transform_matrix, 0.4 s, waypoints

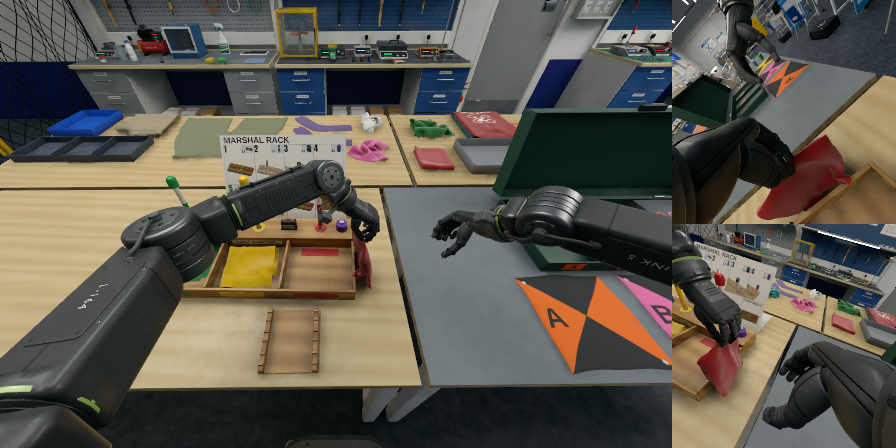R 484 -233 224, -8 42 -90, 100 -1 -9, 44, tips 12 11 105, 18 67 105, 3 68 105, -11 68 102, -23 69 92. L 554 -71 166, 1 0 -100, 3 100 0, 0, tips 13 -36 103, 18 -48 105, 4 -48 105, -10 -44 103, -24 -45 92. Base. Head 0 45. Camera 136 -3 636, 70 0 -71, 0 -100 0
right matrix: 0.044 0.996 -0.076 0.484 0.906 -0.008 0.424 -0.233 0.422 -0.088 -0.903 0.224; gripper: 0.044; thumb: 0.012 0.011 0.105; index: 0.018 0.067 0.105; middle: 0.003 0.068 0.105; ring: -0.011 0.068 0.102; little: -0.023 0.069 0.092
left matrix: -1.000 0.028 0.005 0.554 0.028 1.000 0.003 -0.071 -0.005 0.003 -1.000 0.166; gripper: 0.000; thumb: 0.013 -0.036 0.103; index: 0.018 -0.048 0.105; middle: 0.004 -0.048 0.105; ring: -0.010 -0.044 0.103; little: -0.024 -0.045 0.092
base: 0.000 0.000 0.000
head: -0.001 0.786

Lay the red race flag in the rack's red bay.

right matrix: 0.044 0.996 -0.076 0.484 0.906 -0.008 0.423 -0.232 0.421 -0.088 -0.903 0.224; thumb: 0.013 0.011 0.105
left matrix: -1.000 0.027 0.006 0.557 0.027 1.000 0.002 0.016 -0.006 0.002 -1.000 0.121; thumb: 0.014 -0.048 0.098; index: 0.017 -0.040 0.102; middle: 0.003 -0.045 0.103; ring: -0.010 -0.043 0.102
